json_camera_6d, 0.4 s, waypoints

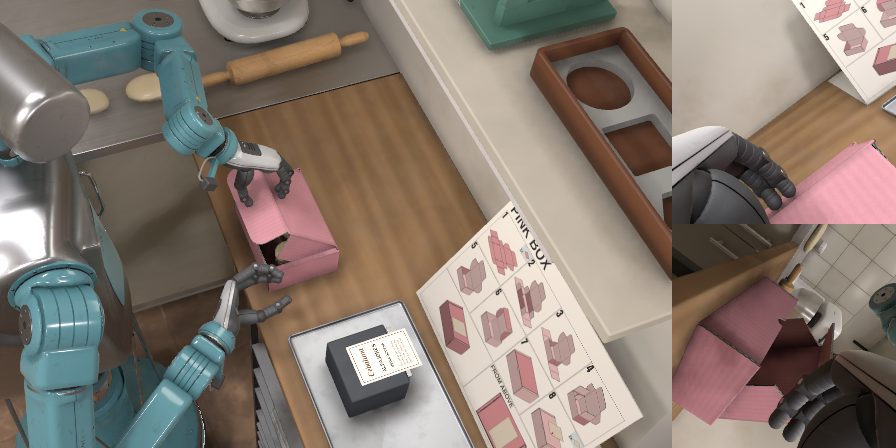R -100 116 1513, 91 -24 34, -37 -83 41, 29, tips 15 25 124, 22 69 125, 4 69 125. L -130 -52 1558, 4 64 76, -93 31 -22, 45, tips 15 -16 125, 21 -77 126, 4 -77 125. Base. Camera 2353, 6 -55 -83
{"right": {"position": [-0.100, 0.116, 1.513], "rotation": [-0.184, 0.501, 0.846, -0.373, -0.832, 0.411], "gripper": 0.029, "thumb": [0.015, 0.025, 0.124], "index": [0.022, 0.069, 0.125], "middle": [0.004, 0.069, 0.125]}, "left": {"position": [-0.130, -0.052, 1.558], "rotation": [0.378, 0.699, -0.607, -0.925, 0.311, -0.218], "gripper": 0.045, "thumb": [0.015, -0.016, 0.125], "index": [0.021, -0.077, 0.126], "middle": [0.004, -0.077, 0.125]}, "base": [0.000, 0.000, 0.000]}

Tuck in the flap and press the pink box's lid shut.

{"right": {"position": [-0.100, 0.116, 1.513], "rotation": [-0.184, 0.501, 0.846, -0.373, -0.831, 0.412], "gripper": 0.029, "thumb": [0.015, 0.024, 0.125], "index": [0.021, 0.069, 0.125], "middle": [0.004, 0.069, 0.126]}, "left": {"position": [-0.129, -0.048, 1.567], "rotation": [0.359, 0.704, -0.613, -0.918, 0.387, -0.093], "gripper": 0.044, "thumb": [0.015, -0.017, 0.125], "index": [0.021, -0.077, 0.126], "middle": [0.004, -0.076, 0.125]}, "base": [0.000, 0.000, 0.000]}
